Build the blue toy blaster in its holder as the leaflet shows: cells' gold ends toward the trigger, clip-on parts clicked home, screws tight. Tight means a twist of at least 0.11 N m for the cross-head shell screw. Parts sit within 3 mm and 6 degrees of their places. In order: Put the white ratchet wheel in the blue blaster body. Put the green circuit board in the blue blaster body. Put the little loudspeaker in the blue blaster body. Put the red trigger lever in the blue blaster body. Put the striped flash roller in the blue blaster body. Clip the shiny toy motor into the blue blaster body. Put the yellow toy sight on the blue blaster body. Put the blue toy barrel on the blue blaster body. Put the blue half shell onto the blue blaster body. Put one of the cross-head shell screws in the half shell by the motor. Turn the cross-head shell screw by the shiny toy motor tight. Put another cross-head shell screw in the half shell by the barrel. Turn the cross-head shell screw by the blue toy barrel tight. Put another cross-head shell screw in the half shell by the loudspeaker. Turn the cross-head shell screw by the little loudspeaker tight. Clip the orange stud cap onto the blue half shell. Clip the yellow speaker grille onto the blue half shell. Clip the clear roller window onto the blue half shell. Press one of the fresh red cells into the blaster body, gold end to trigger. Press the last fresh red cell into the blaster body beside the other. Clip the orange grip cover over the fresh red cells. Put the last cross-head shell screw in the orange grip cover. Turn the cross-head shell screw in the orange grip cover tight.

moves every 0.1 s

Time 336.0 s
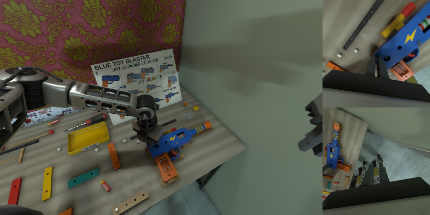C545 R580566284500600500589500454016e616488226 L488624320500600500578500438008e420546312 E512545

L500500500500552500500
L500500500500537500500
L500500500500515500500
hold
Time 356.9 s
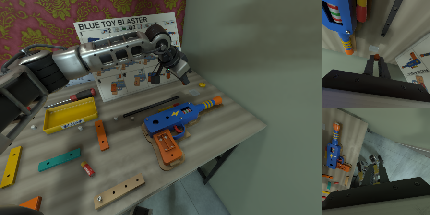C545 R583524280500600500589500454016e612477214 L527573357550582529451499587014e433536312 E512545

L488502471499516500500
L488502471499516500500
L488502471500516500500
L488502470500516500500
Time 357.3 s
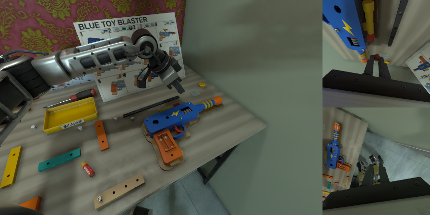C545 R583524280500600500589500454016e612477214 L521574344556582516474499597014e424538309 E512545

L486502470499516500500
L485500470499516500500
L485500470500516500500e483498492
L486502471500516500500
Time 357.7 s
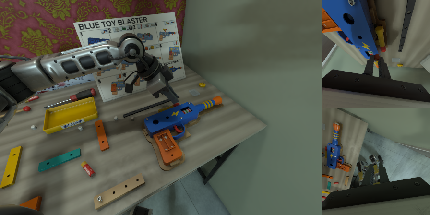C545 R583524280500600500589500454016e612477214 L515574331558582502498499600014e416539306 E512545

L488506473500516500500
L489510475499515500500
L492509481499512501500
L495506488500508501500
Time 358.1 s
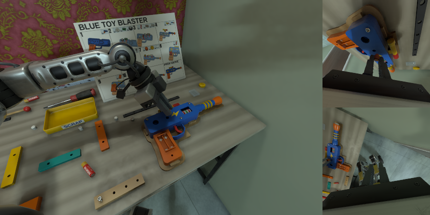C545 R583524280500600500589500454016e612477214 L510578320556582489520500598014e411541303 E512545

L498503494
hold
hold
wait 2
L500501500
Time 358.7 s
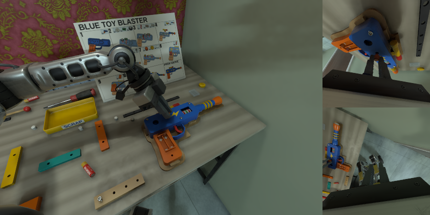C545 R583524280500600500589500454016e612477214 L509579319556582487523500597014e411541303 E512545

L500502500
L500503500
L501504500
L501504500
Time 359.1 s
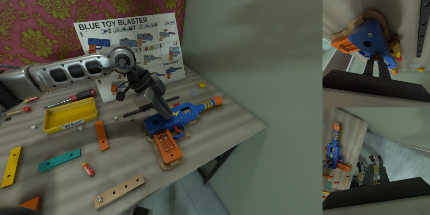C545 R583524280500600500589500454016e612477214 L509580319556582487523500597014e411542303 E512545

L500504500
L500504500
L500504500
L500504500
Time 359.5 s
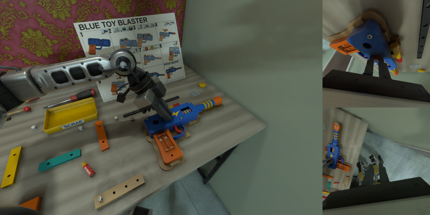C545 R583524280500600500589500454016e612477214 L509581319556582487523500597014e411542303 E512545

L500505500
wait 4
L500506500
hold
L500507501
hold
hold
hold
L500506500
L500505500
L500503500
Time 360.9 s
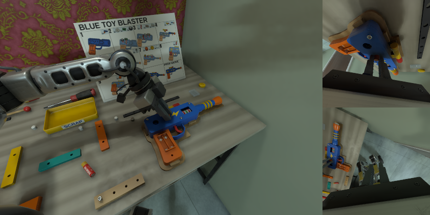C545 R583524280500600500589500454016e612477214 L509581319556582487523500597014e411543303 E512545

L501502500
L500500500500500500500
L500500500
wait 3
L500499500
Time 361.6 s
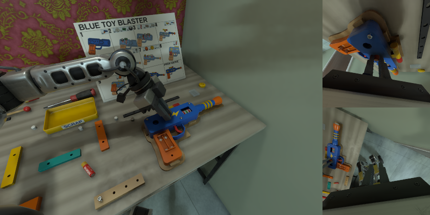C545 R583524280500600500589500454016e612477214 L509581319556582487523500597014e411543302 E512545

L500498500
hold
hold
hold
L500500500500500500514
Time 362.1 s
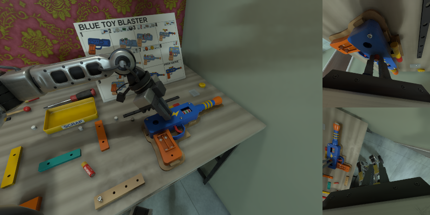C545 R583524280500600500589500454016e612477214 L509580319556582487523500597014e411542302 E512545

L500500500500500500506
hold
hold
hold
hold
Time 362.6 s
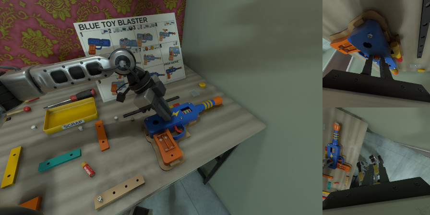C545 R583524280500600500589500454016e612477214 L509580319556582487523500597020e411542302 E512545

L500500501500500500491
hold
L500499501500500500493
hold
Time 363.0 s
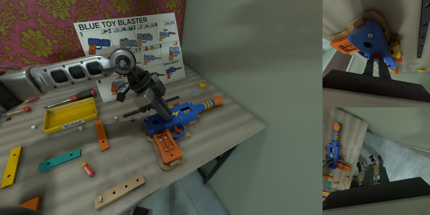C545 R583524280500600500589500454016e612477214 L509580319556582487523500597014e411542303 E512545

L501500500
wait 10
L500501500
L500502500
L500503500
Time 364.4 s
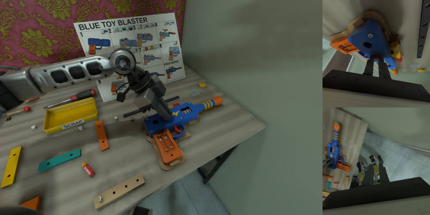C545 R583524280500600500589500454016e612477214 L509580319556582487523500597014e411542303 E512545

L500504500
L500505500
L500506500
hold
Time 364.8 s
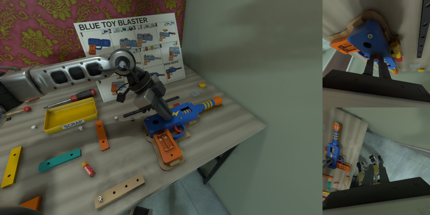C545 R583524280500600500589500454016e612477214 L509581319557582487523499597015e411543303 E512545

L500506500
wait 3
L501503500
L501502501
L501500501
L500499501
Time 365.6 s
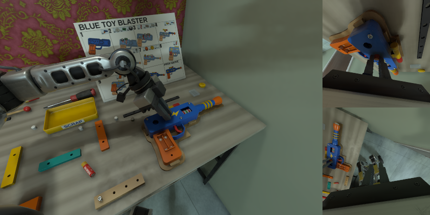C545 R583524280500600500589500454016e612477214 L509581319556582487523500597015e411543303 E512545

hold
L500498501
hold
hold
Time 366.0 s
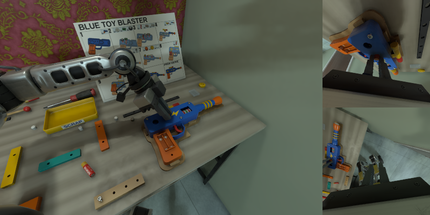C545 R583524280500600500589500454016e612477214 L509580319556582487523500597015e411542302 E512545

L500499500
hold
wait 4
L500498500
hold
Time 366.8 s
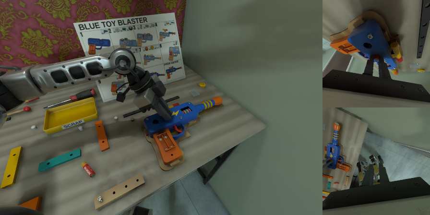C545 R583524280500600500589500454016e612477214 L509580319556582487523500597015e411542302 E512545

hold
hold
L500501501
L500503501
hold
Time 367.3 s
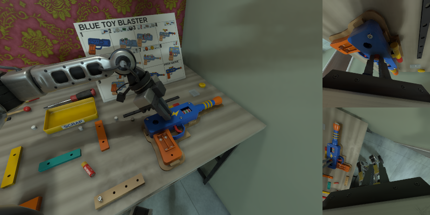C545 R583524280500600500589500454016e612477214 L509581319556582487523500597015e411543303 E512545

hold
L500501501500500500514
L500501501500500500510
hold
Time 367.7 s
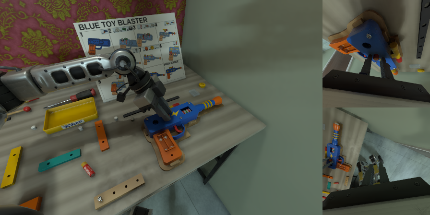C545 R583524280500600500589500454016e612477214 L509581319556582487523500597025e411543302 E512545

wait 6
L500501499
hold
hold
hold
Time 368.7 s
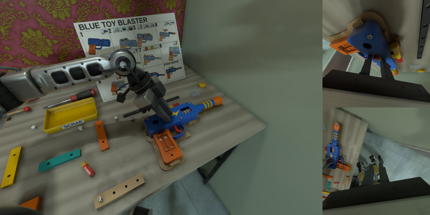C545 R583524280500600500589500454016e612477214 L509581319556582487523500597025e411543302 E512545

L499490502500500500519
L500481505500498500500
L508480514500492500500
L516486523500486500500
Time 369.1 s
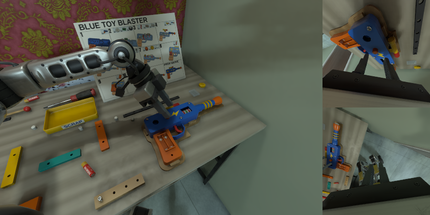C545 R583524280500600500589500454016e612477214 L510575322557582490517500598044e412540304 E512545

L521492528500484500500
L522497529500483500500
L522500529501483500500
L521501530501483500500e522494510
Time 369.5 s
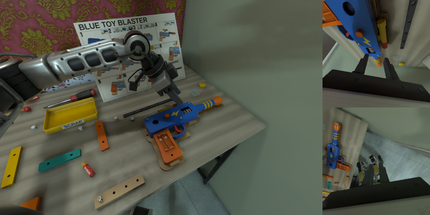C545 R583524280500600500589500454016e612477214 L520573334557582504492500600044e421539308 E512545

L521502530500483500500
L522502530500483500500
L522502530501483500500
L521502530501483500500
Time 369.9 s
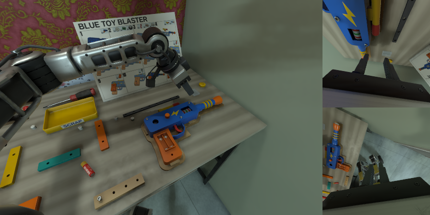C545 R583524280500600500589500454016e611477214 L530573347554582519467500594044e433536312 E512545

L522503530501483500500
L523504530501483500500
L523504529500483500500
L522504530500483500500
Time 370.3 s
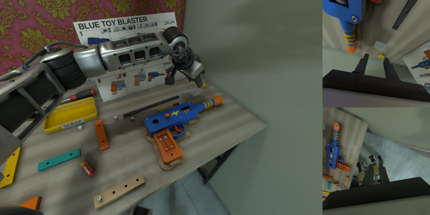C545 R583524280500600500589500454016e611477214 L540575361547582532444500583044e448535314 E512545

L521505530501483500500
L521507530501484500500
L521516528501486500500
L519525525501489500500
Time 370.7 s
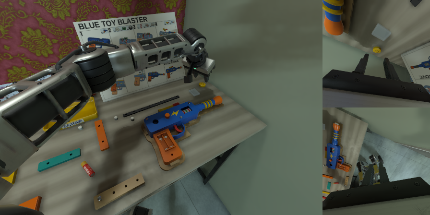C545 R583524280500600500589500454016e611477214 L549579374538582543426500567044e467535312 E512545

L514525518500492500500
L509517511500495500500
L505508505
hold
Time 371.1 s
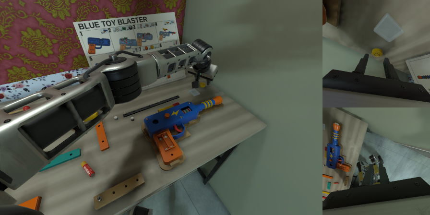C545 R583524280500600500589500454016e611477214 L553586379534582545420500561044e480537307 E512545

hold
hold
L500502501
L500504501
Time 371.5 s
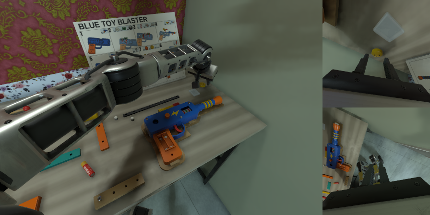C545 R583524280500600500589500454016e611477214 L554587379534582545421500561044e481537306 E512545

L500506501
L500507501
L500505500
L500503500
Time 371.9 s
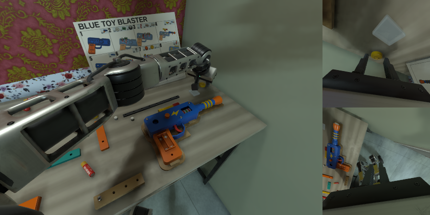C545 R583524280500600500589500454016e611477214 L554589380534582545421500561044e482538306 E512545

hold
hold
hold
L501500500500499500491
hold
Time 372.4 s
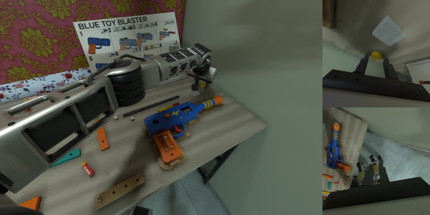C545 R583524280500600500589500454016e612477214 L554590380534582546420500560034e482539306 E512545

L500500500
L499500500500500500491
hold
L500500500500500500491
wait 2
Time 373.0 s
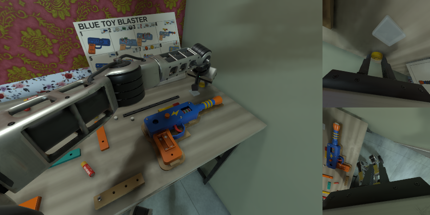C545 R583524280500600500589500454016e611477214 L554590380534582546420500560031e482539306 E512545

L499490498
L496480495500501500500
L489476488500505500500
L482476481500508500500
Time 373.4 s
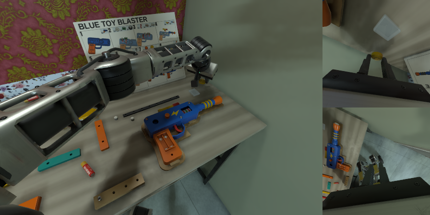C545 R583524280500600500589500454016e611477214 L551583377535582545422499563031e474536310 E512545

L477476476500509500500
L476477473499510500500
L476483472499512500500
L476491472499514500500
